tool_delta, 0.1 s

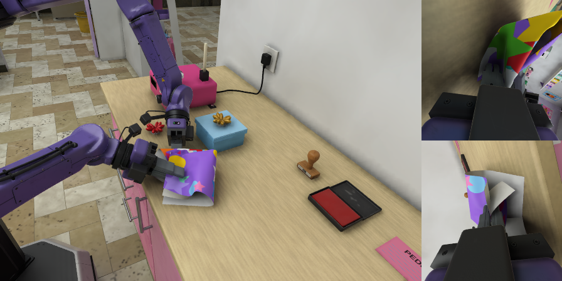R -49 473 480, 91 41 3, -41 91 0, 6. L -59 499 533, 6 57 -82, 4 -82 -57, 2. Camera 517, 4 60 80, 100 -7 0

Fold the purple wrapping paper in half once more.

R503472505491498499495 L500497502501500500504
